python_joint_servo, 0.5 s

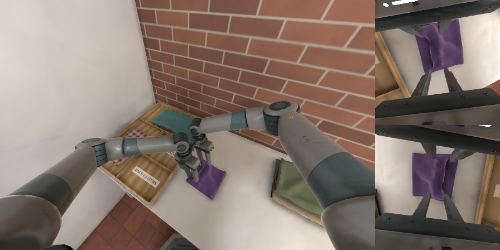R joints 79 13 -114 83 86 -78 -70, 553 -88 864, -16 -24 -96, 57 77 -29, 42. L joints 56 22 -86 103 69 -76 42, 454 -16 865, -17 -23 -96, -57 -77 29, 42. Torso joints 857. Base. Head 2 45. Camera 139 3 1584, 70 2 -71, 3 -100 0
right.servo_j([1.371, 0.223, -1.995, 1.456, 1.507, -1.364, -1.224])
right.gripper.move(0.042)
left.servo_j([0.977, 0.385, -1.506, 1.796, 1.211, -1.332, 0.732])
left.gripper.move(0.042)
torso.move(0.857)
base.move(0.000, 0.000, 0.000)
head.move(0.033, 0.786)

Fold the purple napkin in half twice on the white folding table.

right.servo_j([1.417, 0.338, -1.971, 1.644, 1.436, -1.263, -1.144])
left.servo_j([1.044, 0.326, -1.549, 1.870, 1.133, -1.465, 0.893])
